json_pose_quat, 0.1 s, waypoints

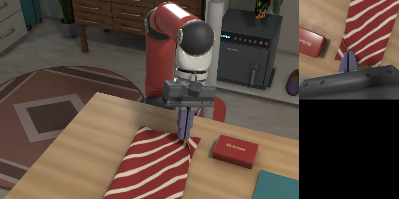R 482 234 910, 36 2 -93, 54 -82 19, 2. Camera 1106 435 1520, -72 -33 -61, -39 92 -3
{"arm": {"position": [0.482, 0.234, 0.910], "rotation": [0.045, 0.937, 0.299, 0.177], "gripper": 0.002}}

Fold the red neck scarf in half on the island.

{"arm": {"position": [0.479, 0.232, 0.904], "rotation": [0.046, 0.933, 0.314, 0.170], "gripper": 0.000}}
